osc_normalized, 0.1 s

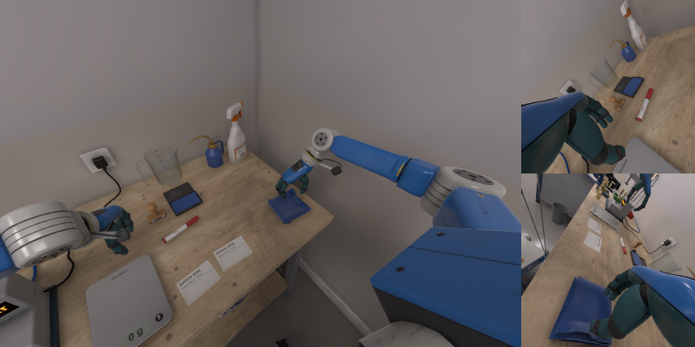R 563 -302 135, 0 -10 -100, 14 98 -10, 49, tips 15 15 124, 21 79 125, 4 79 125. L 488 200 224, 0 0 -100, -100 0 0, 45, tips 15 -17 124, 21 -77 125, 4 -76 126. Base. Head -19 42. Camera 133 -28 676, 70 -24 -67, -33 -95 0

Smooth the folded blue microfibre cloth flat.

[-0.002, 0.017, 0.001, 0.008, 0.000, -0.109, -0.04, 0.000, 0.000, 0.000, 0.000, 0.000, 0.000, 0.000, 0.000, 0.000, 0.000, 0.000, 0.000, 0.000, 0.000, 0.000, 0.06, 0.000, 0.000, 0.000, 0.000, 0.000, 0.000, 0.000, 0.000, 0.000, 0.000, 0.000, 0.000, 0.000, 0.000]
